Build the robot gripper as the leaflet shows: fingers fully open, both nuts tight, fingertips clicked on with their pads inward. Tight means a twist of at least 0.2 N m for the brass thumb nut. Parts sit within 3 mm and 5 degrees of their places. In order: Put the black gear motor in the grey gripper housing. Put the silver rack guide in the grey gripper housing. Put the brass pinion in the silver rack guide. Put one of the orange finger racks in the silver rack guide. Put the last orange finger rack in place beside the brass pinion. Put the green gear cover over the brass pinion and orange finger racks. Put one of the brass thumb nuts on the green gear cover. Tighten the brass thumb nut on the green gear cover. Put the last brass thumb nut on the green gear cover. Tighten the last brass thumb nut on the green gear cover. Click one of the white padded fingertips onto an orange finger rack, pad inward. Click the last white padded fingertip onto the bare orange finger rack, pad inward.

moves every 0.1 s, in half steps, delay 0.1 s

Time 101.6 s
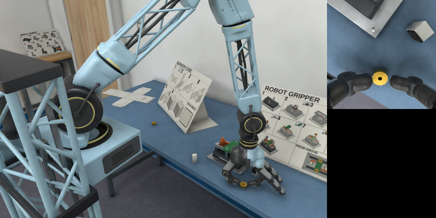C526 R563675439500600500597500476024t500475658i530624657m500522660r470625657e530495440

Rt500499500m500495500
Rt500498500m500495500
Rt500501499m500497499
Rt500503498i500497503m500496497r500496503
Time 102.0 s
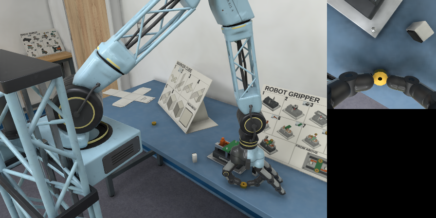C526 R563675439500600500597500476018t500476658i530624657m500517661r470625657e530495440

Rt500505498i500494505m500495497r500494506
Rr500494505
R500498500t500505498m500494498r500494505
R500496500t500506498i500495503r500494504
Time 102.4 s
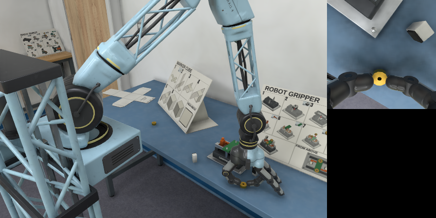C526 R563675439500600500597500476017t500476658i530619662m500517660r470620661e530495440

R500492500i500494504m500492497r500494505
R500486500t500506497i500493505m500491495r500494504
R500478500t500507497i500494504m500490495r500494504
R500474500i500494504m500489494r500497502
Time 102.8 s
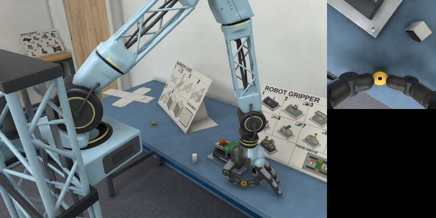C526 R563674439500600500597500476017t500477658i530613666m500517661r470614666e529494440

R500470502t500508496i500495503m500488494r500496503
R500476502i500495503m500487493r500495503
hold
Rt500509495i500496503m500486492
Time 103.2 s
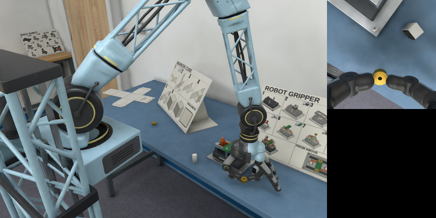C526 R563669439500600500597500476017t500477658i530607670m500517661r470608670e525490440

Rt500510495i500496503m500485492r500496502
Ri500495503m500484492r500495502
R500490502500496500500
R500476504500488500500t500511494i500497501m500483491r500495502
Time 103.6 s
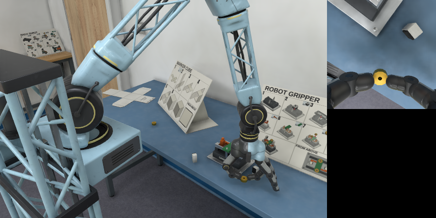C526 R563668439500600500597500476017t500477659i530603673m500517661r470603672e525490440

R499464512500472500500t500512494i500496502m500482490r500496502
R500460524500450500500
R505460537500430500500i500496502r500497502
R508462547498414500500
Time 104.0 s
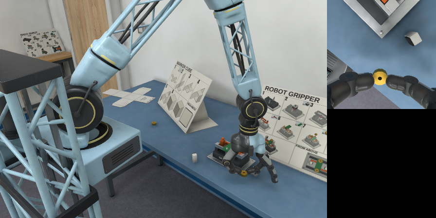C526 R563662442500600500600500496017t500477659i530598675m500517661r470597675e520485439

R508462549498406500500
R504466548500402502500
R501468542500402502500
R497474536500402500500
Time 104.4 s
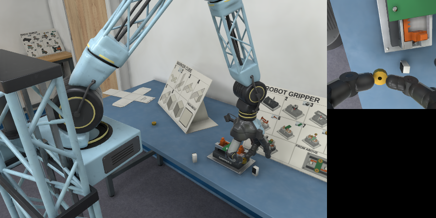C526 R565654452500600499581500558017t500477659i530596676m500517661r470596676e516481438

R493478534500402500500
R492482525500402500500
R492484519502402500500
R491486517502402500500
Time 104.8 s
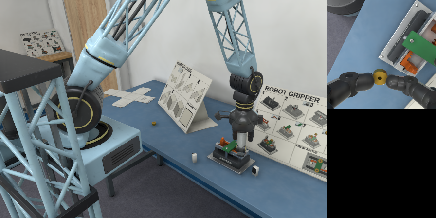C526 R564650458501600499523501597017t500477659i530596676m500517661r470596676e515479432

R491488517502402500500
R489490517500404500500
R489496517500404500500
R488500519502402500500
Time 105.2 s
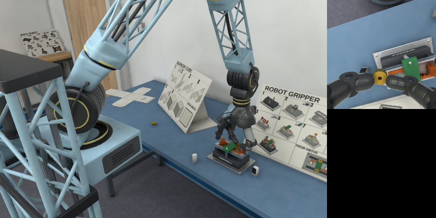C526 R562647462501600500454501589017t500477659i530596676m500517661r470596676e515479423

R488504521502402500500
R488506523502402500500
R486506525502402500500
R488506523502404500500
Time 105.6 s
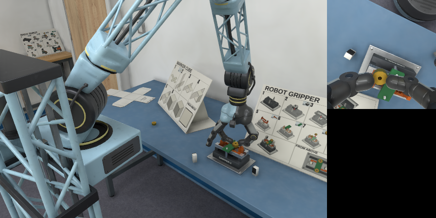C526 R559648466501600501407500536017t500477659i530596676m500517661r470596676e519482415

R488508519502406500500
R488510519502408500500
R487510517502416500500
R489510515502426500500
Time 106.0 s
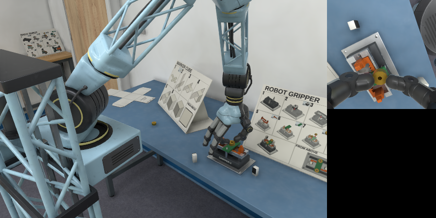C526 R557649471499600502405500469017t500477659i530596676m500517661r470596676e524488408

R491510513502438500500
R491510511502450500500
R493510510502462500500
R495510508500472500500
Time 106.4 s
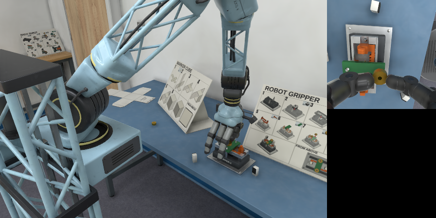C526 R555651474498600503430500429017t500477659i530596676m500517661r470596676e529493403

R498508504500484500500
hold
hold
R500500500500500500500
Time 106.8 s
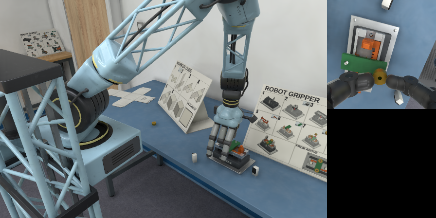C526 R554653475498600502440501420017t500477659i530596676m500517661r470596676e530495403

hold
R500502502
R500506502498500496500
R500508500496498496500
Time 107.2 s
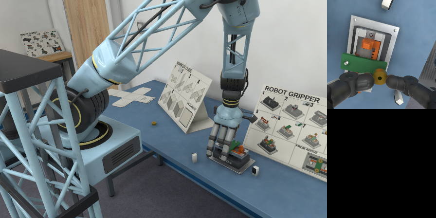C526 R554653475498600502440501420017t500477659i530596676m500517661r470596676e531495403

R498506502
R498504500
R498506498
hold
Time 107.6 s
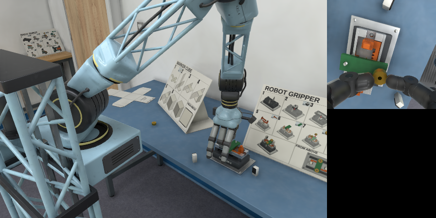C526 R554655475499600501441500419017t500477659i530596676m500517661r470596676e531495406

R500502500i500499500m500483490r500499500
hold
hold
R500502502500516500500
R500502502500534500500
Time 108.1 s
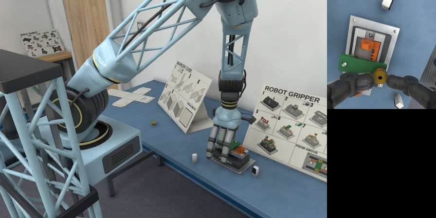C526 R554655475500600501440500420016t500477659i530594676m500517661r470594676e531495406

R498502504500556500500e492486527
R498502504498574500500
R498502504498588500500
R500502504500596500500
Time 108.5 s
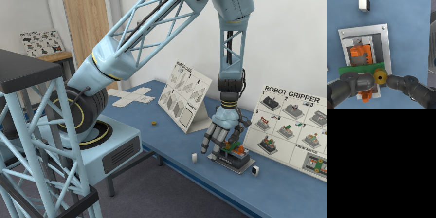C526 R554655475500600500412500453017t500477659i530595676m500517661r470594676e529492411

R500504504500600500500
R500502504500602500500
R500502504498606500500
R500502504498608500500
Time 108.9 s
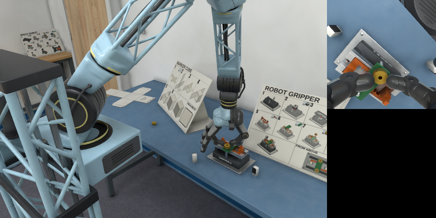C526 R554655475500600501403500522017t500477659i530595676m500517661r470594676e525487422

R502502504500610500500
R502502504500610500500
R502502504500610500500
R500502504500608500500
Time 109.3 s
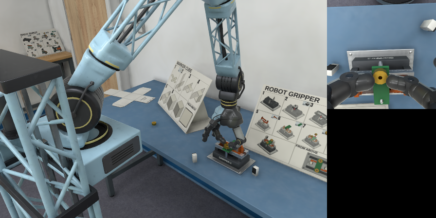C526 R554655476500600500447500585017t500477659i530595676m500517661r470594676e520483434

R502502502500608500500
R502502502500610500500
R502502500500610500500
R502502500500610500500
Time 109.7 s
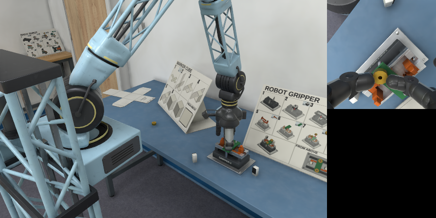C526 R555655476500600500523500597017t500477659i530595676m500517661r470594676e515482444

R502502500500610500500
R502502500500608500500
R500502500500608500500
R500502500500610500500
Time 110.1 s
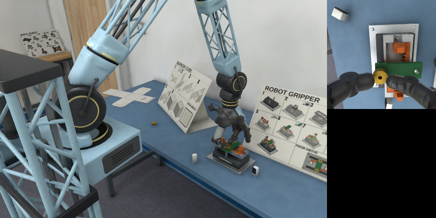C526 R555655475499600500585500553017t500477659i530595676m500517661r470594676e511481453

R500504500498610500500
R500504500498608500500
R498504500498608500500
R498504500500610498500
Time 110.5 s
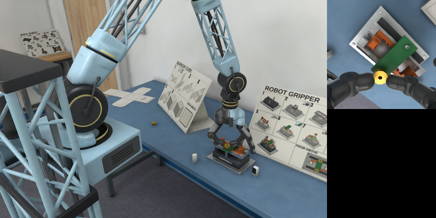C526 R555655475499600500597501478017t500477659i530595676m500517661r470594676e507481462

R498504500500610498500e478508544
R498502502498610500500
R498502502498608502500
R498504502498608500500
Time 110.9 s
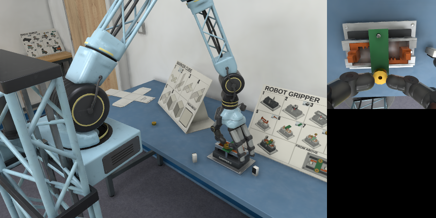C526 R555655475499600500553500415017t500477659i530595676m500517661r470594676e502483471

R498504502500610498500
R498504502500610500500
R498504504500608500500
R498504504498604500500
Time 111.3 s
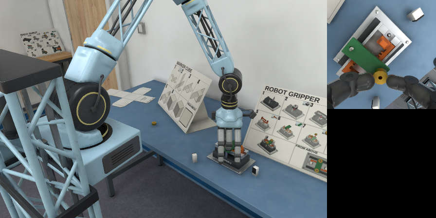C526 R554655475500600501477501403017t500477659i530595676m500517661r470594676e497486482

R498504504498604500500
R498504504500604500500
R500504504500602500500
R500504504500598500500
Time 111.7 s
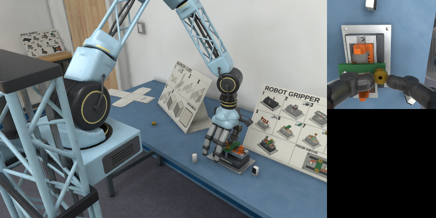C526 R554655475500600500417501444017t500477659i530595676m500517661r470594676e491490493

R500504504498594500500
R500504504500590500500
R500504504500580500500
R502504504500562502500
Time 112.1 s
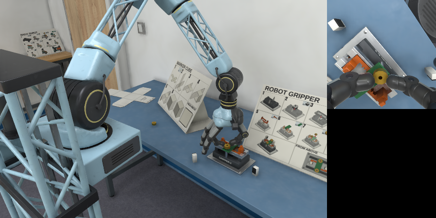C526 R554655475500600500400500508017t500477659i530595676m500517661r470594676e486496502

R502504504500540502500
R500504502500520500500
R500504502
hold
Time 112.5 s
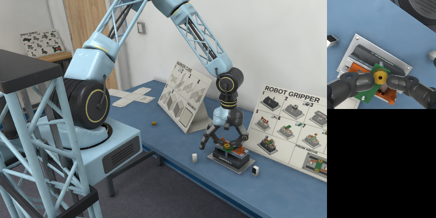C526 R554655475500600500405500533017t500477659i530595676m500517661r470594676e484499506

hold
Rt500507496m500488494
R502504502500496502500t500502499m500497499
R500502502500484502500t500499500m500501500
R500500502500466502500
R500500500500446500500t500498500m500501500
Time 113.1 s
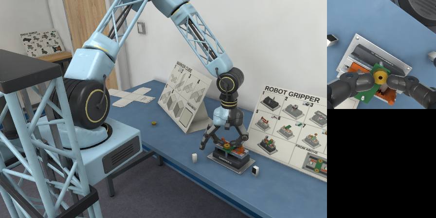C526 R554655475499600500404500529017t500477658i530595676m500518661r470594676e485499506

R500498498500428500500t500498500m500502500
R500498498500414502500t500496500i500507497m500505500r500507497
R500500498500406502500i500515492m500505500r500517491
R500500498500402502500t500499499i500517491m500504499r500520489
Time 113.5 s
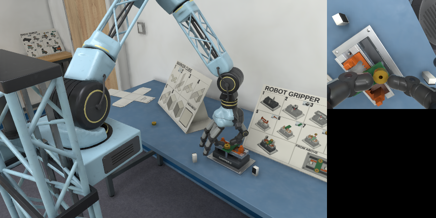C526 R554655475499600499402499480021t500475658i530596676m500520661r470595676e488495500

R500498498500400500500i500516490r500519488
R502498500500398500500i500515489r500514490
R502498500500396502500t500501500i500512490r500510492
R502500500500394502500i500509493
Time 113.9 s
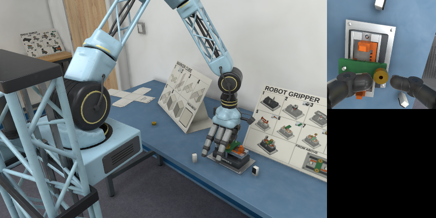C526 R554655475499600498440498420026t500474658i530615665m500523660r470618663e492489491

R502500498500394500500i500505496
R500500498500394500500r500502498
R500498500500394500500
R500500500500394502500
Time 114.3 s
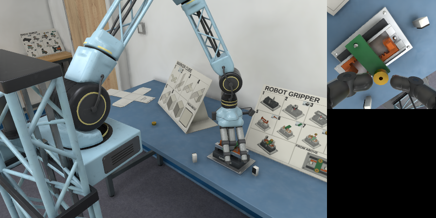C526 R555655475501600497513497401026t500475658i530624657m500524660r470624658e498485481

R500498500500396500500
R502498500500396500500
R500498502502394500500
R502500502502394502500
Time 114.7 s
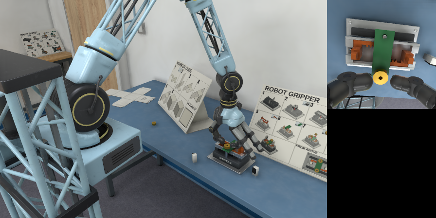C526 R555655475502600498578497438026t500475658i530624657m500524660r470625657e502482471

R500500500500394502500
R500500502500396500500
R498500502502396500500
R500500500502396500500
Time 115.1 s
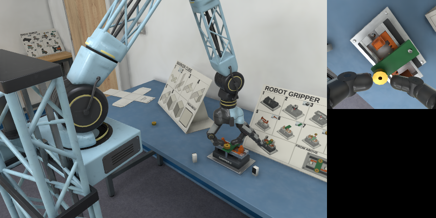C526 R555655476502600500599498510026t500475658i530624657m500524660r470625657e507481460

R500502500500394502500
R498502500500394502500
R498500500500394500500
R500500498502396500500
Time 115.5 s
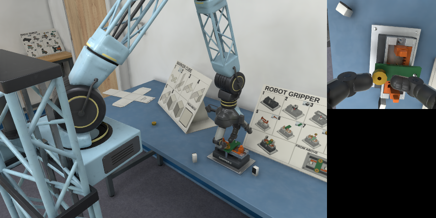C526 R555655476501600501564498577026t500475658i530624657m500524660r470625657e513481449

R498500500502396502500
R500500498500396502500
R500498498500394500500
R498500500502394500500
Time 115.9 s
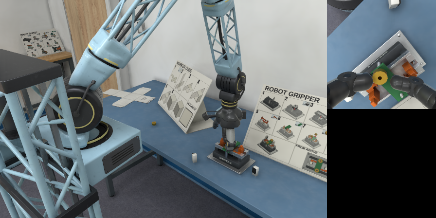C526 R555655476499600502493498600026t500475658i530624657m500524660r470625657e518482438

R498500500502394500500
R500500500500396500500
R500500502500396500500
R498502500500402502500
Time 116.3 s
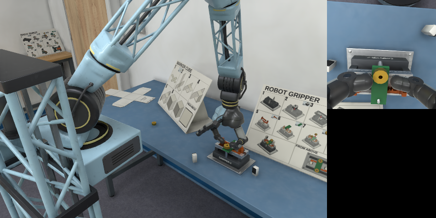C526 R554655476498600501425498566026t500475658i530624657m500524660r470625657e523485427

R500502498500412502500
R500504498502432500500e519522459
R500506500502450500500
R498506498500472500500
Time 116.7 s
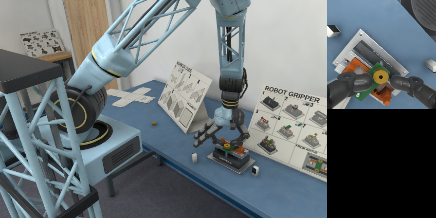C526 R554655475497600500400497509026t500475658i530624657m500524660r470625657e527490417

hold
R498500502500498500500
R500500500
hold
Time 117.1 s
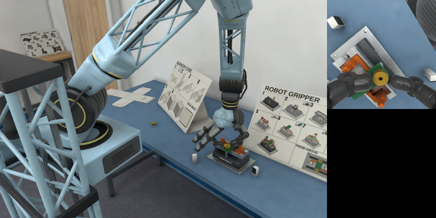C526 R554656475497600500400497496026t500475658i530624657m500524660r470625657e529492416

Rm500499500
Rt500504500m500496500
R498498500t500505500m500495500
R498498500500502500500m500495500
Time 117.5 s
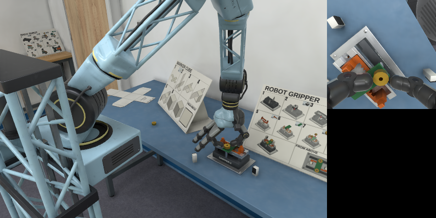C526 R554656475497600500400497496024t500475658i530624657m500523660r470625657e529492416

Rt500499500m500495500
Rm500495500
R500498500500502500500t500502498m500496498r500499501
R502498502500512500500t500504498i500496504r500495504
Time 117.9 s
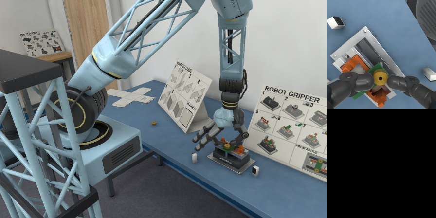C526 R554656475497600500400497497018t500476658i530624657m500518660r470625657e528491416

R502500502500526500500t500505498i500493506m500495497r500493506
R500500502500548500500i500493506m500494497r500492506
R498500502500568500500t500505498i500496503m500492496r500493505
R498500502500584500500i500496503r500493505
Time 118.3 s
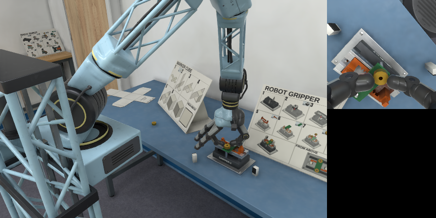C526 R554656475497600500401497515018t500477658i530619662m500518660r470619662e527490418

R498502504500598500500t500506498i500495504m500491496r500494504
R498502504498606500500i500494505m500490495r500495504
R500502504498606500500i500494504r500494504
R500502504500606500500t500508497i500498501m500489494r500494504
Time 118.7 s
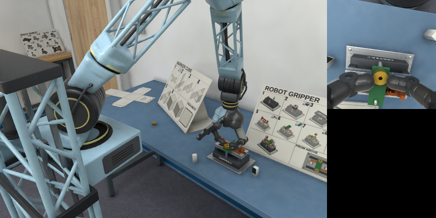C526 R554656476498600502433497574018t500477658i530614666m500518660r470611667e523486428

R500502502500606500500
R500502502500606500500t500509496i500497502m500488493r500495503
R500502502500606500500i500494504m500487493r500495503
R500504502500608500500
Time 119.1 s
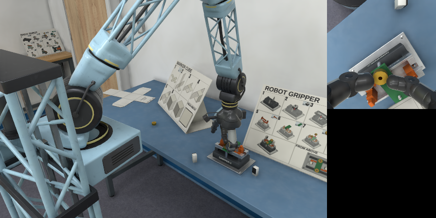C526 R555656476500600502503498600018t500477658i530611668m500518660r470605671e517483439

R500504502500608500500t500510496i500495503m500485492r500495502
R500502502500606500500t500511495i500496502r500495502
R500502500500606500500i500496502m500484491r500495502
R500502500498606500500i500495502r500496502
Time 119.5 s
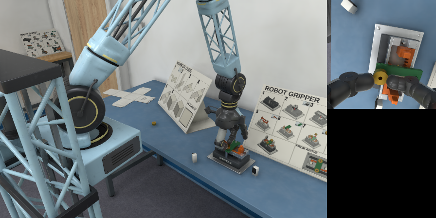C526 R555656475501600502572498570018t500477658i530604672m500518660r470599674e513481449

R500502500498606498500i500495502
R500502500498606498500i500495502
R500502500500608498500i500495502
R500504500500608500500
